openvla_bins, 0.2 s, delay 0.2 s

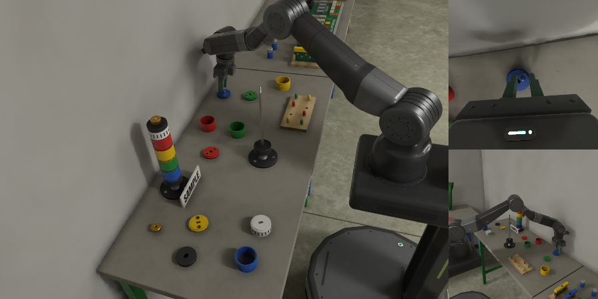R -7 -262 1554, -7 68 73, 38 -66 64, 25. Base. Camera 911, -10 -72 -69

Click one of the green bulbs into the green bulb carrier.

127 124 125 128 128 128 44 128 128 128
